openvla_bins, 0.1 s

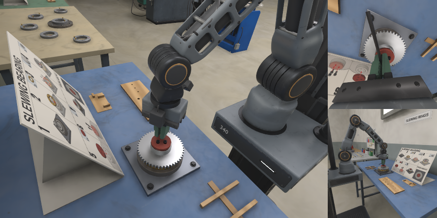R -4 56 521, -8 76 65, 90 34 -29, 5. Base. Camera 482, 8 -77 -63

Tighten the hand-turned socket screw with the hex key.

128 127 128 128 126 126 1 128 128 128
